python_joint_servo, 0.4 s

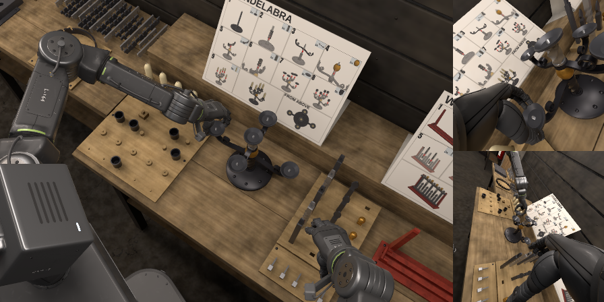R joints -40 118 44 110 130 -51 -35, 471 -225 324, 0 0 -100, 44 90 0, 81, tips 13 -10 103, 18 89 104, 3 89 105, -11 90 102, -24 88 86. L joints 93 56 -114 111 46 -53 74, 542 225 136, 0 0 -100, -100 2 0, 45, tips 13 -9 105, 20 -67 105, 6 -67 105, -9 -36 47, -18 -35 43. Torso joints 785. Base. Camera 188 -290 1190, 28 37 -89, 80 -59 1
right.servo_j([-0.702, 2.053, 0.768, 1.917, 2.266, -0.892, -0.604])
right.gripper.move(0.081)
right.move_thumb(0.013, -0.010, 0.103)
right.move_index(0.018, 0.089, 0.104)
right.move_middle(0.003, 0.089, 0.105)
right.move_ring(-0.011, 0.090, 0.102)
right.move_little(-0.024, 0.088, 0.086)
left.servo_j([1.630, 0.973, -1.983, 1.937, 0.800, -0.925, 1.288])
left.gripper.move(0.045)
left.move_thumb(0.013, -0.009, 0.105)
left.move_index(0.020, -0.067, 0.105)
left.move_middle(0.006, -0.067, 0.105)
left.move_ring(-0.009, -0.036, 0.047)
left.move_little(-0.018, -0.035, 0.043)
torso.move(0.785)
base.move(0.000, 0.000, 0.000)

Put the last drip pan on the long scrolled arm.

right.servo_j([-0.703, 2.054, 0.768, 1.916, 2.266, -0.891, -0.604])
left.servo_j([1.619, 0.970, -1.984, 1.931, 0.788, -0.920, 1.295])
left.gripper.move(0.030)
left.move_thumb(0.015, -0.028, 0.102)
left.move_index(0.019, -0.058, 0.104)
left.move_middle(0.006, -0.058, 0.103)
left.move_ring(-0.009, -0.035, 0.047)
left.move_little(-0.018, -0.034, 0.044)
